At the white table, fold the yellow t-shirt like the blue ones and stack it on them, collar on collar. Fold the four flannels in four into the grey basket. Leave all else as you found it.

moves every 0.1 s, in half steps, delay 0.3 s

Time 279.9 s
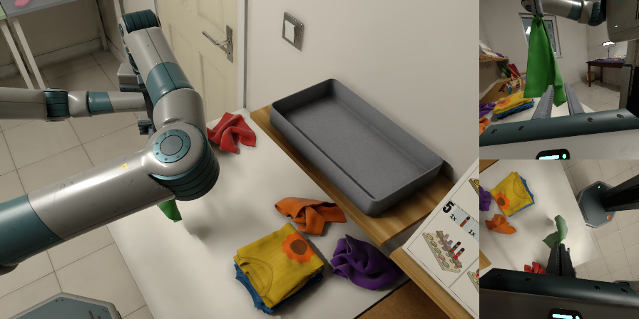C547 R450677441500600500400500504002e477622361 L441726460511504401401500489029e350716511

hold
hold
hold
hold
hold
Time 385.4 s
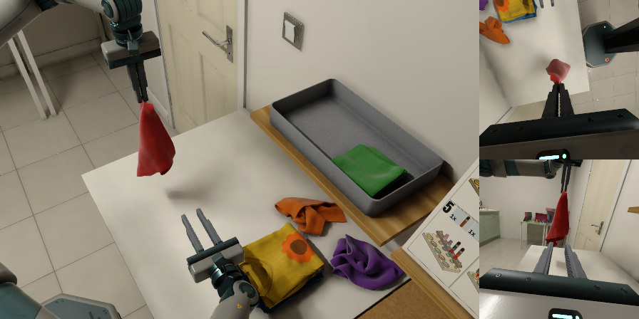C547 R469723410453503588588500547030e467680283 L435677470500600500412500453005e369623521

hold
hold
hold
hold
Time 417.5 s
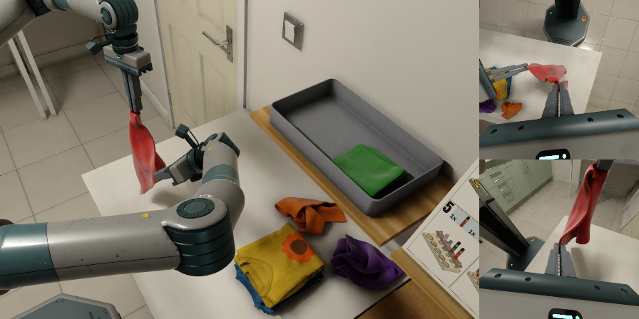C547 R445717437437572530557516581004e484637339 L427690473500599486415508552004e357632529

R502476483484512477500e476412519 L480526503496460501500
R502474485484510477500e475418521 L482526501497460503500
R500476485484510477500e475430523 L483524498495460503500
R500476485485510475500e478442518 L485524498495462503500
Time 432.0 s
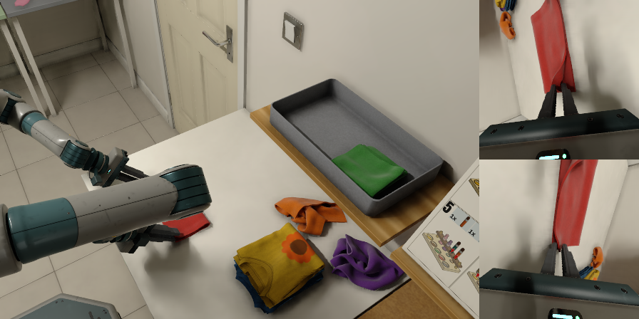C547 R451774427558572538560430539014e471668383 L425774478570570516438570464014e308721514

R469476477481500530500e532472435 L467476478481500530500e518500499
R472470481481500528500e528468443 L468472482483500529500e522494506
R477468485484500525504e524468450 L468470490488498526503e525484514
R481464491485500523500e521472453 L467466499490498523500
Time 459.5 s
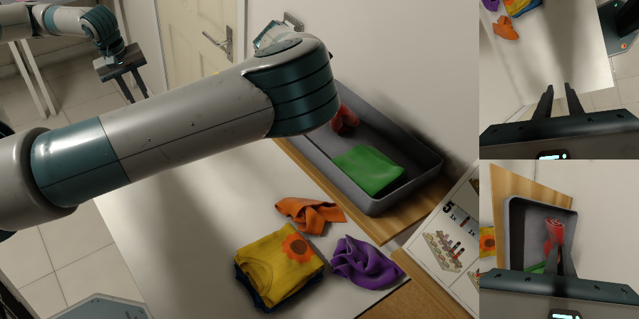C547 R554661452554576535564435542007e514577349 L429697488523597502410522462029e346654533

R474532482490502515500e499504513
R474534482490502517500e499504513
R476536481488500518500
R479536483488500518500
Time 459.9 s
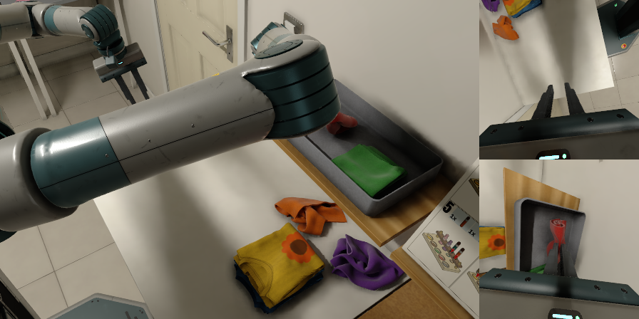C547 R550666449549582531568442544007e515577349 L429697488523597502410522462029e346654533

R481534484488500518500
R482532486490500517500
R484526488490500517500
R485522490492500515500
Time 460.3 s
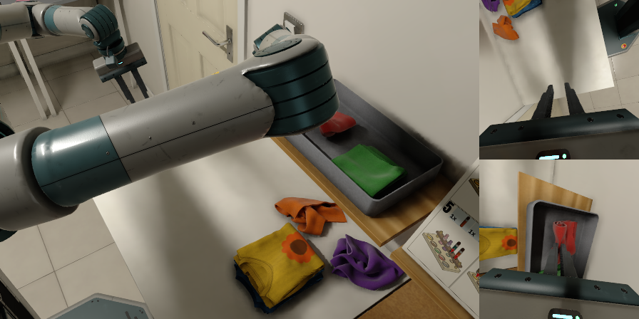C547 R546672447541588526574452548007e515579351 L429697488523597502410522462029e346654533

R490518492493500512500
R492514494494500510500
R495508495496500507500
hold
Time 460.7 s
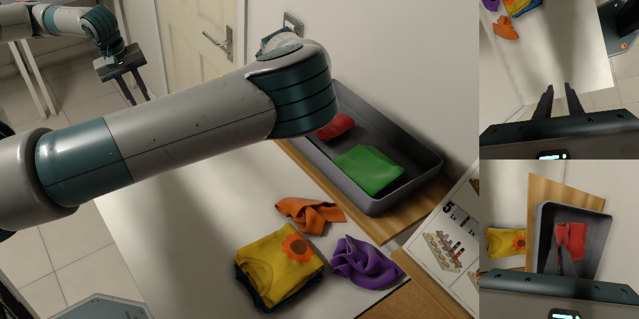C547 R544677446533592521577461550007e515581352 L429697488523597502410522462029e346654533

R497500497
hold
hold
R496502493495500505500
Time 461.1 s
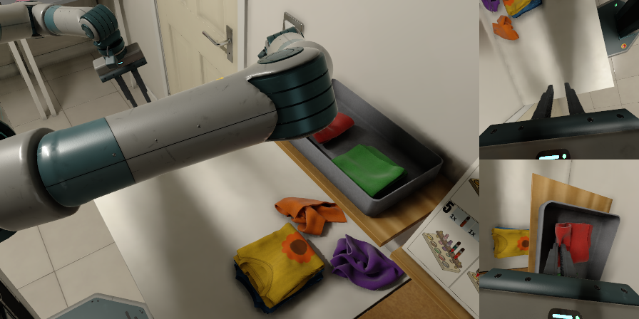C547 R543678445530593519579464550007e515582353 L429697488523597502410522462029e346654532

R495504489491500513500
R493504489488500518500
R494502491488500518510
R495500495490500515500
R495498497492500510500
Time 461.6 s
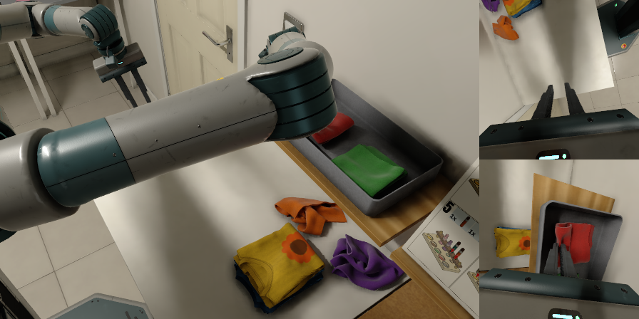C547 R543679444525595516580470552007e515583354 L429697488523597502410522462029e346654533

hold
R497496497
R499490496499500502500
R497482495
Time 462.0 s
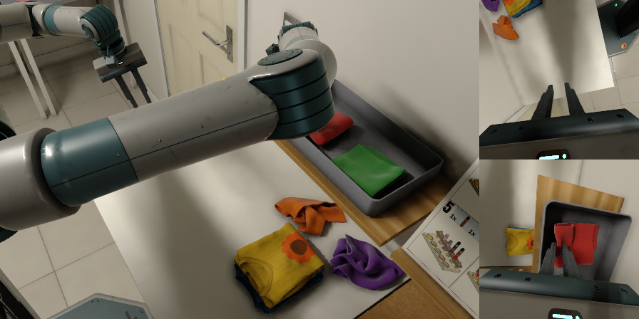C547 R542679444518598511582479553017e515585357 L429697488523597502410522462029e346654532

R497472495499500502500
R495462495499500502504
R495452495e494478500
R494444493500500500503e491468498
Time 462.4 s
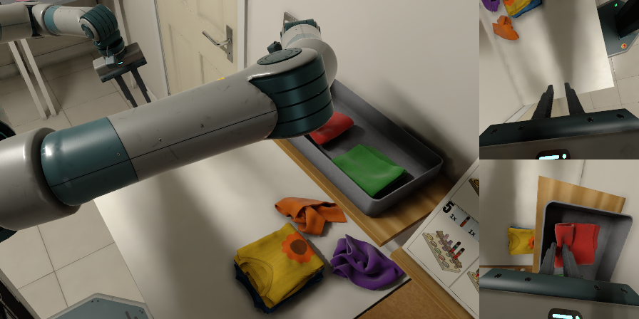C547 R542677444517598510582480553017e515584357 L429697488523597502410522462029e346654533

R492438492
R489432490500500500505
R487432489
R486440487
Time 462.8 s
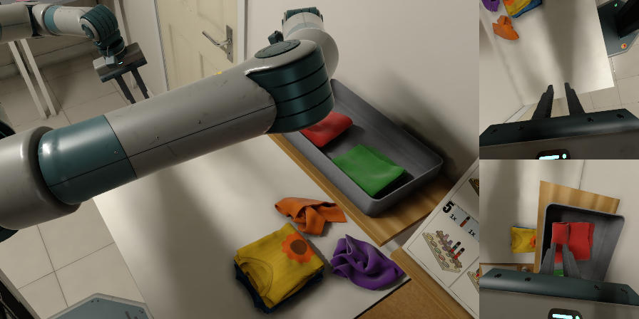C547 R542670444516598510582481553017e514579355 L429697488523597502410522462029e346654532

R489460490
hold
hold
hold
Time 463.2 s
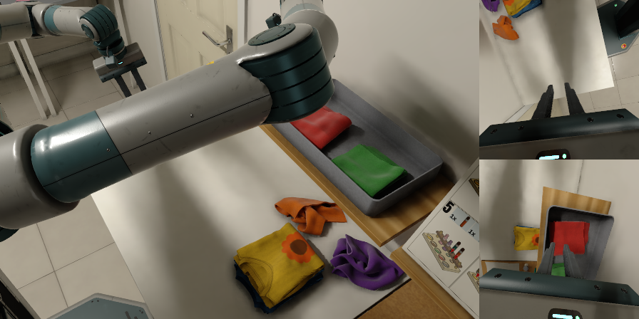C547 R540659442516598510582481553022e513574353 L429697488523597502410522462029e346654532

hold
hold
R494494491504500501500 L501498496504504501500
R491488488507500504500 L505498495507510502500
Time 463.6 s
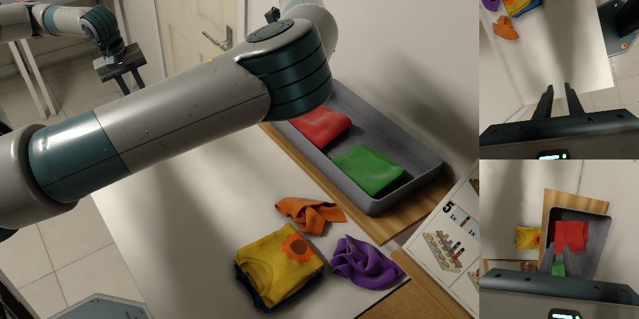C547 R539658442516598510582481553022e512573353 L429697488523597502410522462029e346654532

R490484484510502506500 L509498494511514501500
R491482482510502508504 L511496495511518503500
R488484478511504510500 L513498494513518503500
R486482479513502509497 L513498494513520503505
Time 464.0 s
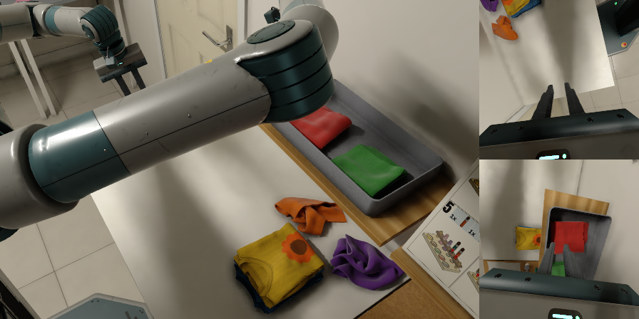C547 R538657442515598512583480553022e513573350 L430697488523597504409522466029e349654532

R486482479513504511500 L515498494513520503500
R484480479513502511500 L515498496516522504497
R484482479514504513500 L515498494516524504500
R482484478516504512500 L517498495518524504500e544488501
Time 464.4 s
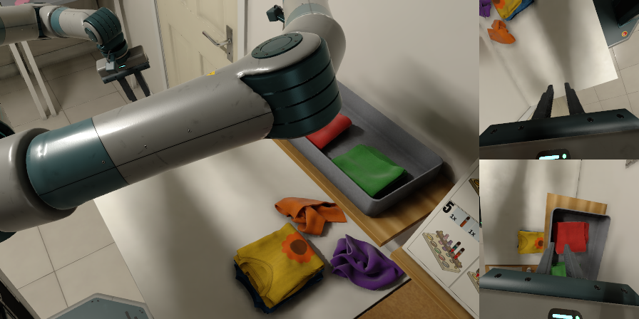C547 R537655439511598518584481550023e514574342 L432697487522597508405523477034e354655532

R482484478516504512500 L519498495518526504500e545472506
R480484479518504512500 L521498494518526506500e550462509
R480488479518504514500 L521498494520528505500e551470505
R478490481518502514500 L521498494518526504500e547470504
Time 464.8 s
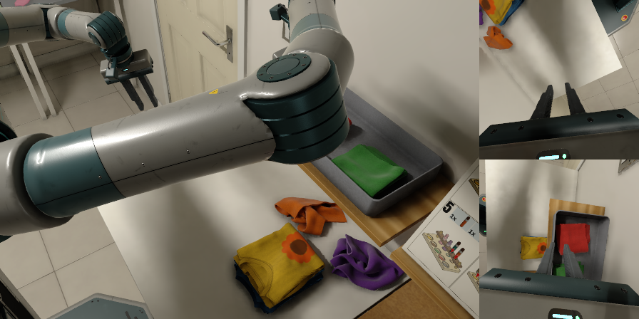C547 R534652435504596527587483546023e515575333 L435697487521597515403522494031e361654532

R484494486 L513498494513520503500e533480501
Le517486502
L500498500
R494498500
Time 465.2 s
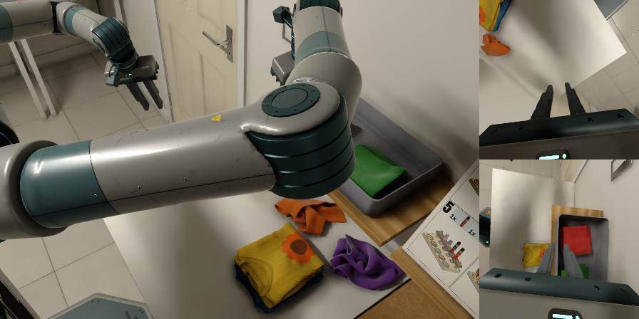C547 R531650432499593536589485543023e515578324 L439697486522595521402520510031e368648533

hold
hold
hold
R492498492505504505504 L507498494507510502504e519484503
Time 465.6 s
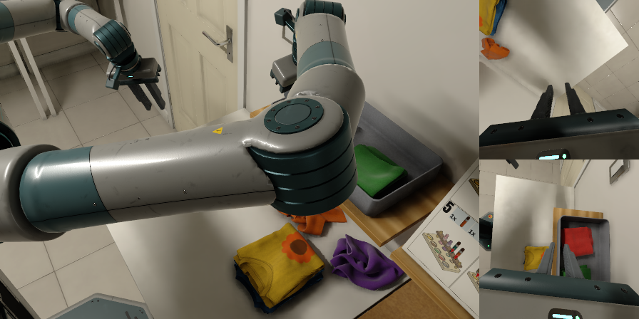C547 R530650432497593537589485543023e515578323 L439697486522595522403519513031e369648533

R482496488513506509500 L515498494513520503500e537470500
R475496484518506512497 L525498493520528505497e550468501
R472498481522504513500 L527498493522532504500e548478495
R470502479522504513500 L529498492522532504500e552476492
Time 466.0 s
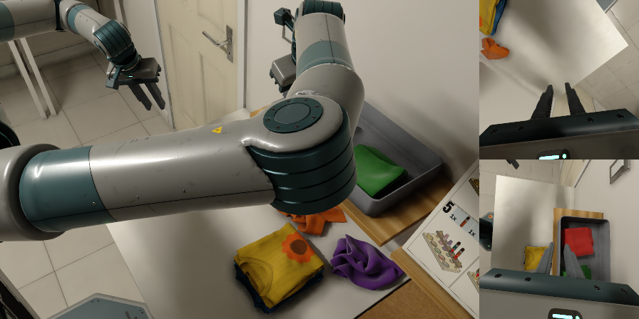C547 R529650431496592539590486542027e515579321 L440697486522595524403518518035e371646533

R470504479523504515500 L527498493522534504500e552468492
R468506482525504514500 L529496494524534506500e554466494
R466510482525504514500 L529498494524534506500e551474490
R466512482524504512504 L531498494524534506505
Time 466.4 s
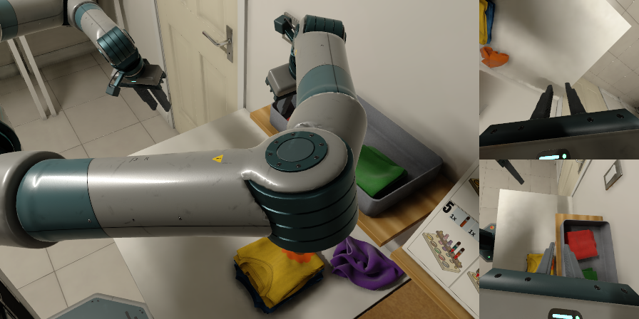C547 R525650428491586550592488538024e515584311 L445697485525592531408512537032e379641532

R466512482524504512500 L531498492522534504500
R467514484525504514500 L533498491516536500497
R467516484525502514500 L534498489511538493500
R467516486525502514500 L536498488507540488500
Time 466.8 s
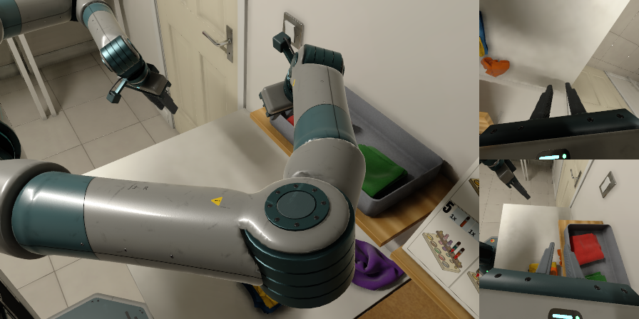C547 R520652426486577562594489534028e513591300 L451697484529588539417503556037e388638530

R468516488524502512500 L536498488505540486500
R470516489524504512503 L538498488505540486500
R470518489524504512500 L538500488505540486500e473490514
R473520491526502512496 L538500488505540486500
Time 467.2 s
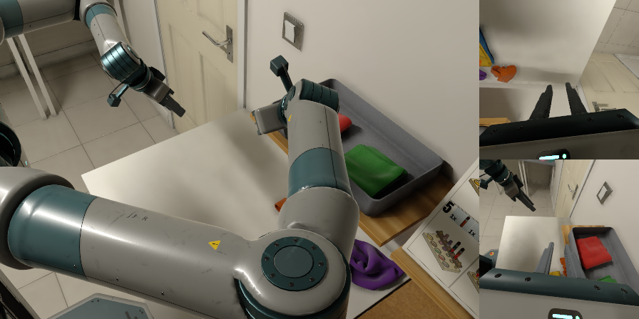C547 R516655423482568571595492531028e511600291 L457697482539584537429502571034e387637531

R471524491525502510500 L538500488503540487500
R471526493525502510500 L538498486503540487500
R471526493525502508500 L536498486503538487500
R472528495523502510500 L534498487503538487500
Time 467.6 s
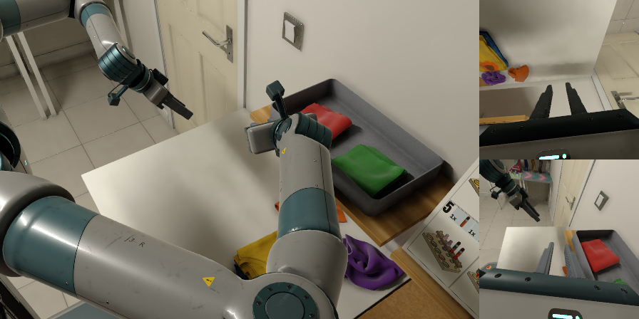C547 R511659421479554581596494528027e508608284 L464697480554580527450505587034e382636533

R474530495523502508500 L534500487503536487500
R474532497523502508504 L534500487503536487500e475490509
R474532497523502508500 L533500485503536487504
R475532499523502508500 L532498487503534489500
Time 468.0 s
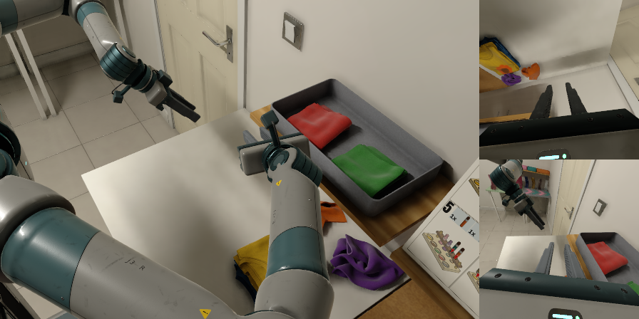C547 R507664421478542588596496527027e505618279 L470697478564575515471506595034e377635535

R477532498521502509500 L530498488503532489500
R479532497520502507500 L527498486503532489497
R479532497519502507500 L526500489503530489500
R479532499519504507503 L526500489504528491500
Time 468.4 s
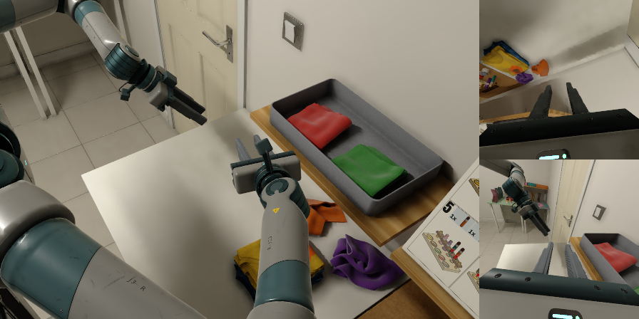C547 R504669420477531592597497525031e502630276 L476698476570571505488505599038e374633536

R481532499519504507500 L524500489502528491500
R482530501516502506496 L524500489502526491500
R484530500516502506500 L522500490502524491500
R484528502516502504500 L520500490502522493500
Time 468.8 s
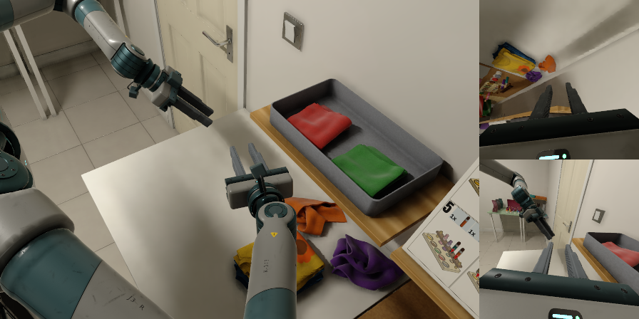C547 R501674420477520595597498524034e497642275 L481698474574567494505503600035e373632537

R484528500514502505500 L518500491502522493500e511482501
R484524500514502505500 L516498491502520493500e513480501
R487520499512500505500 L514498492502518493500
R490514501 L509498495501512496500
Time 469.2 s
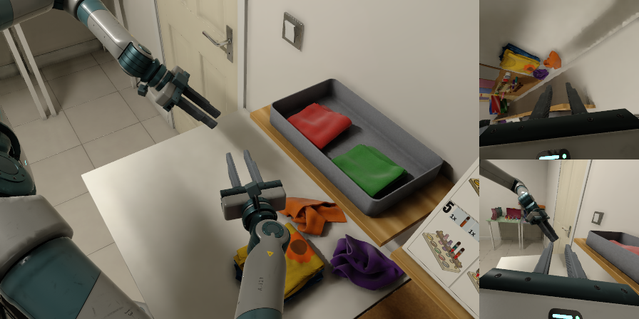C547 R498680420478509597597499522030e491653275 L485698472575564483521501598035e373631537

L503498497
hold
hold
hold
